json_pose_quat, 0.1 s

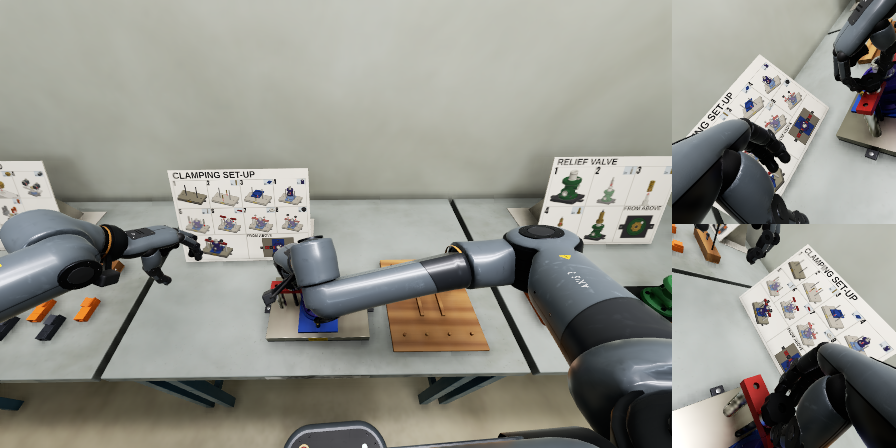R 449 83 156, 0 0 -100, 86 51 0, 26, tips 11 25 123, 26 69 124, 6 67 123, -14 43 56. L 459 320 223, 0 0 -100, -85 53 0, 57, tips 17 -10 124, 27 -84 125, 6 -84 125, -13 -40 67. Base. Head -4 47. Camera 130 -6 688, 68 -4 -73, -6 -100 0
{"right": {"position": [0.449, 0.083, 0.156], "rotation": [0.001, -0.493, -0.870, 0.000], "gripper": 0.026, "thumb": [0.011, 0.025, 0.123], "index": [0.026, 0.069, 0.124], "middle": [0.006, 0.067, 0.123], "ring": [-0.014, 0.043, 0.056]}, "left": {"position": [0.459, 0.320, 0.223], "rotation": [0.000, 0.487, -0.873, -0.001], "gripper": 0.057, "thumb": [0.017, -0.010, 0.124], "index": [0.027, -0.084, 0.125], "middle": [0.006, -0.084, 0.125], "ring": [-0.013, -0.040, 0.067]}, "base": [0.000, 0.000, 0.000], "head": [-0.064, 0.819]}

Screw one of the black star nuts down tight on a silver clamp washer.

{"right": {"position": [0.448, 0.085, 0.157], "rotation": [0.000, -0.512, -0.859, 0.002], "gripper": 0.011, "thumb": [0.027, 0.057, 0.111], "index": [0.024, 0.053, 0.119], "middle": [0.006, 0.055, 0.119], "ring": [-0.013, 0.043, 0.057]}, "left": {"thumb": [0.017, -0.009, 0.124]}, "base": [0.000, 0.000, 0.001], "head": [-0.065, 0.819]}
